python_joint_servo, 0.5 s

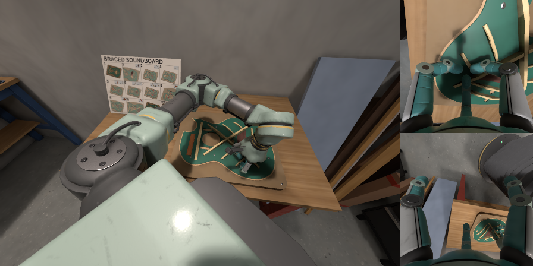R joints 122 66 -99 132 -107 119 95, 332 -301 219, 0 1 -100, -35 94 0, 142, tips 0 -82 147, 71 41 147, -71 41 147. L joints 79 28 -86 124 -145 129 134, 383 115 47, 2 14 -99, 9 99 14, 16, tips 0 16 132, 14 -8 133, -14 -8 133. Torso joints 360. Base. Head 45 50. Camera 80 53 530, 45 46 -77, 71 -71 0
right.servo_j([2.135, 1.159, -1.729, 2.300, -1.869, 2.077, 1.660])
right.gripper.move(0.142)
right.move_thumb(0.000, -0.082, 0.147)
right.move_index(0.071, 0.041, 0.147)
right.move_middle(-0.071, 0.041, 0.147)
left.servo_j([1.385, 0.491, -1.494, 2.170, -2.529, 2.247, 2.339])
left.gripper.move(0.016)
left.move_thumb(0.000, 0.016, 0.132)
left.move_index(0.014, -0.008, 0.133)
left.move_middle(-0.014, -0.008, 0.133)
torso.move(0.360)
base.move(0.000, 0.000, 0.000)
head.move(0.785, 0.870)

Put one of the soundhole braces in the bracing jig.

right.servo_j([2.135, 1.160, -1.729, 2.299, -1.870, 2.077, 1.659])
left.servo_j([1.377, 0.571, -1.339, 2.203, -2.418, 2.205, 2.306])
left.move_index(0.013, -0.008, 0.133)
